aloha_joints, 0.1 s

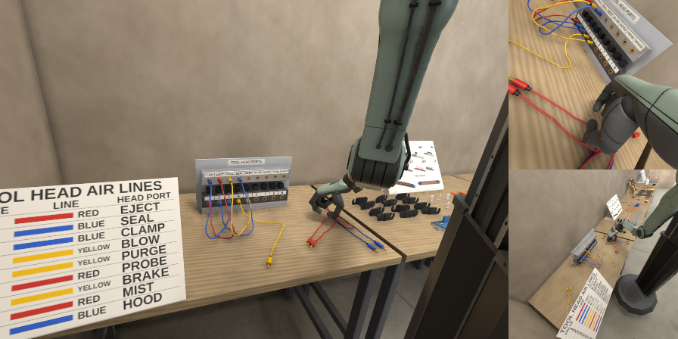R joints 91 16 64 38 -77 -90, 192 -476 38, 0 0 -100, 99 -16 0, 9, tips 22 36 129, 23 76 131, 8 53 90, -14 48 80. Torso joints 830. Base. Camera 104 386 491, 41 -85 -32, -89 -45 6
[1.596, 0.275, 1.120, 0.658, -1.351, -1.575, 0.08, 0.022, 0.036, 0.129, 0.023, 0.076, 0.131, 0.008, 0.053, 0.090, -0.014, 0.048, 0.080, 0.830, 0.000, 0.000, 0.000]

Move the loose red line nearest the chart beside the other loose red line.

[1.596, 0.276, 1.114, 0.658, -1.348, -1.577, 0.08, 0.022, 0.036, 0.129, 0.023, 0.077, 0.130, 0.008, 0.053, 0.090, -0.014, 0.048, 0.080, 0.830, 0.000, 0.000, 0.000]
